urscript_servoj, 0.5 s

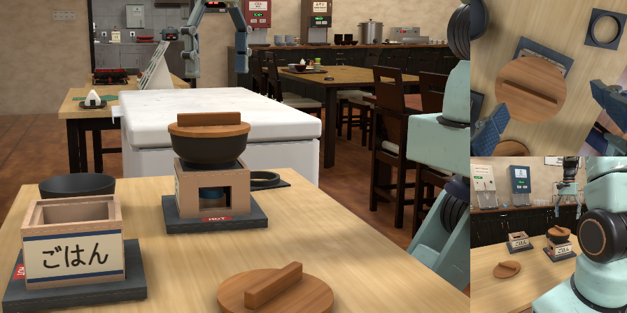R joints 16 15 -21 102 6 64 24, 399 -255 260, 0 0 -100, -90 -44 0, 115. Torso joints 310. Base. Camera 773 691 332, -38 -90 -22, -92 39 -1
servoj([0.2879, 0.2609, -0.3721, 1.7870, 0.1022, 1.1136, 0.4236])
rq_move(43)
set_torso([0.310])
set_base([0.000, 0.000, 0.0000])

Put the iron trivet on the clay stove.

servoj([0.4371, 0.2515, -0.4081, 1.8816, 0.1101, 1.0271, 0.0936])
